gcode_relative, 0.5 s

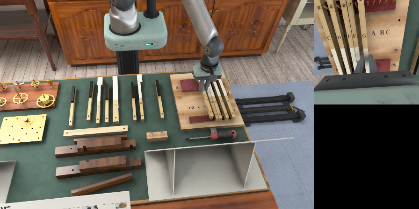R 483 320 68, 0 0 -100, 0 -100 0, 12. Base. Camera 1243 6 891, -64 9 -76, 12 99 2

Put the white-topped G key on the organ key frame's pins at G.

G91 G1 X-0.2 Y-0.1 Z-12.5 A0.0 B0.0 C0.0 S0.0
